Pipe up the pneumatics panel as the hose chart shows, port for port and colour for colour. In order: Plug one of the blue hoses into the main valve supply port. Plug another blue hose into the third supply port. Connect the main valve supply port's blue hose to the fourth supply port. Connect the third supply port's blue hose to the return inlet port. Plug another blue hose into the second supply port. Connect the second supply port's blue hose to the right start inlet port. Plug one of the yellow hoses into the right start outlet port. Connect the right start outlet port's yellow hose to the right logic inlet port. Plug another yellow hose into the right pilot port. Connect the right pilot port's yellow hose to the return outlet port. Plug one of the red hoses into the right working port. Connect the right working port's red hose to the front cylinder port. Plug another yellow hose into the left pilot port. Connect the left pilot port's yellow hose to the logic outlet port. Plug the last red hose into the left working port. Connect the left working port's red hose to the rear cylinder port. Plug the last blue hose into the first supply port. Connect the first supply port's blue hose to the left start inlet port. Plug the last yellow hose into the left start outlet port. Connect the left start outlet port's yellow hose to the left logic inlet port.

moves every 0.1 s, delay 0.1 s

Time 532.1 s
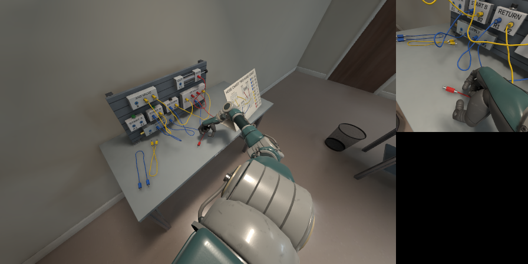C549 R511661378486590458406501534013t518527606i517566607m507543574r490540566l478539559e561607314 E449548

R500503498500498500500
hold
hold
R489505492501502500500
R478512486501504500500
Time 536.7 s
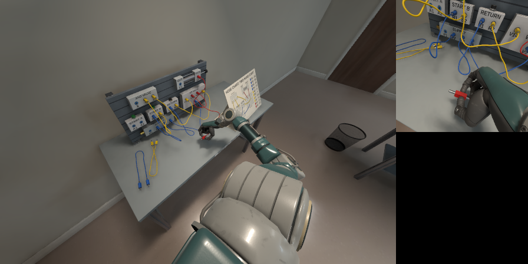C549 R510650370469590469435503576002t518533607i519557609m507545563r490543555l478542550e579611293 E449548

R511451504498537500500t501512494i502488493e509500484
R510451505498537500500
R509451507498537500500
R507451509498538501500
R503451512498538501500
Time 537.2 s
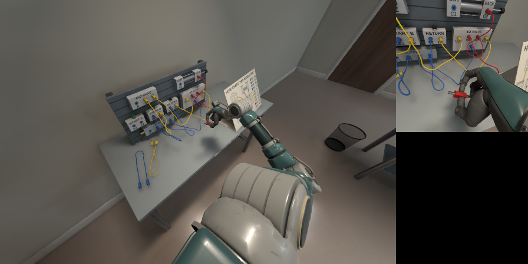C549 R515626374457590492490504599002t517533607i523556608m507545563r490544555l478542551e582610289 E449548

R495453520498536500500
R485455529498534500500
R476461537499530500500
R469469541499525500500t503512493
R470480538499518500500
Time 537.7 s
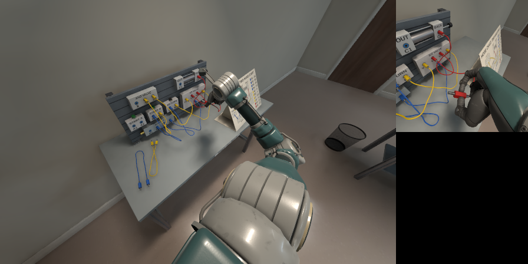C549 R509601390459589520554507584002t517533607i523556608m507545563r490544555l478542551e571594318 E449548

R474490533500512501500
R477497528500508501500
R475502529500506501500
R469508533500505501500
R466512532500503501500t504512493
